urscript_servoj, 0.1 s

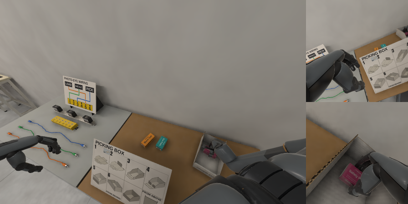R joints -23 93 -52 106 -11 -42 149, 269 -548 28, 0 0 -100, 54 -84 0, 59, tips 16 9 124, 27 84 125, 6 84 125, -16 84 121. L joints 116 117 -132 121 -52 45 147, 422 251 369, -16 -20 -97, -78 63 0, 43, tips 17 -17 123, 26 -76 125, 6 -76 124, -15 -77 121. Torso joints 844. Base. Camera 128 -35 760, 70 -31 -64, -41 -91 0
servoj([-0.3982, 1.6156, -0.9079, 1.8545, -0.1959, -0.7316, 2.5998]) # right
rq_move(100) # right
set_thumb([0.016, 0.009, 0.124]) # right
set_index([0.027, 0.084, 0.125]) # right
set_middle([0.006, 0.084, 0.125]) # right
set_ring([-0.016, 0.084, 0.121]) # right
servoj([2.0206, 2.0394, -2.2967, 2.1048, -0.8997, 0.7796, 2.5589]) # left
rq_move(141) # left
set_thumb([0.017, -0.017, 0.123]) # left
set_index([0.026, -0.076, 0.125]) # left
set_middle([0.006, -0.076, 0.124]) # left
set_ring([-0.015, -0.077, 0.121]) # left
set_torso([0.844])
set_base([0.000, 0.000, 0.0000])

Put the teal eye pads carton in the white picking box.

servoj([-0.4156, 1.6597, -0.8964, 1.8878, -0.1885, -0.7304, 2.6187]) # right
set_thumb([0.016, 0.008, 0.124]) # right
set_index([0.027, 0.084, 0.124]) # right
set_middle([0.006, 0.085, 0.125]) # right
set_ring([-0.016, 0.085, 0.121]) # right
servoj([2.0199, 2.0386, -2.2978, 2.1042, -0.8988, 0.7785, 2.5573]) # left
set_index([0.027, -0.076, 0.124]) # left
set_middle([0.006, -0.077, 0.124]) # left
